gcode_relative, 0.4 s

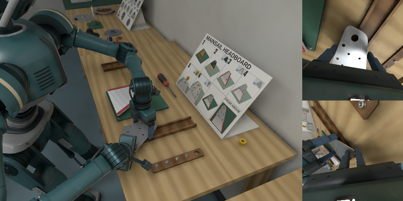R 402 -115 879, 12 70 -71, -14 -69 -71, 18. L 430 -9 882, -1 0 -100, 65 -76 0, 94. Base. Camera 502 -637 1541, -5 77 -63, 100 6 0

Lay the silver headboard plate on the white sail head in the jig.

T1 G91 G1 X-3.2 Y27.7 Z28.2 A-0.1 B0.1 C-0.6 S18.1
T2 G91 G1 X-3.2 Y26.6 Z27.9 A0.0 B0.0 C0.0 S84.0
